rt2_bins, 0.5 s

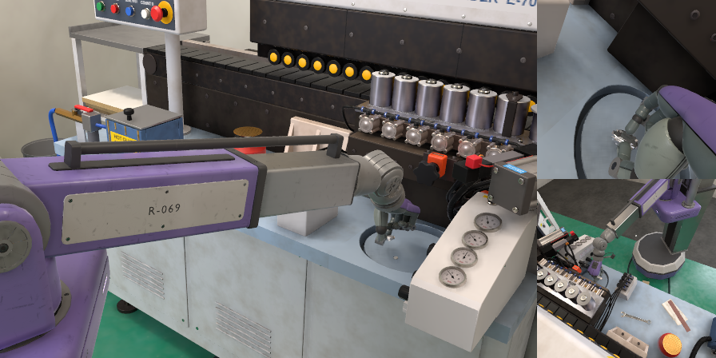R 674 437 50, 1 1 -100, 66 75 2, 0, tips 18 33 104, 19 60 105, 7 33 73, -8 29 66, -17 30 59. Camera 297 -590 669, 11 90 -41, 99 -11 2

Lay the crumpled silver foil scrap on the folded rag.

0 89 126 176 133 122 152 255 128 128 128 128 128 128 128 128 128 128 128 128 128 128 128
